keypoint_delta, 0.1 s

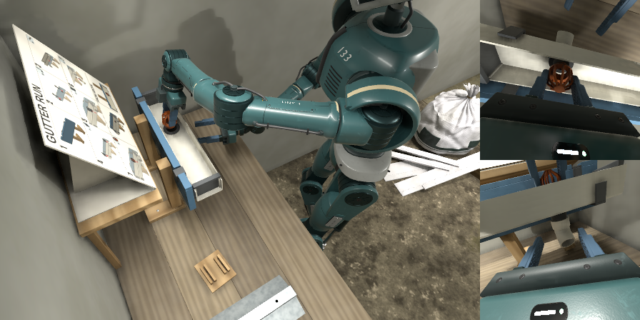R -136 894 780, -98 0 -20, -20 0 98, 68. L -226 803 762, -23 96 -13, 48 0 -88, 43. Base. Camera 1043, 0 80 59, 100 0 0

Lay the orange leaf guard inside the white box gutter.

R500500500 L515513510472491493481491475 B500500500
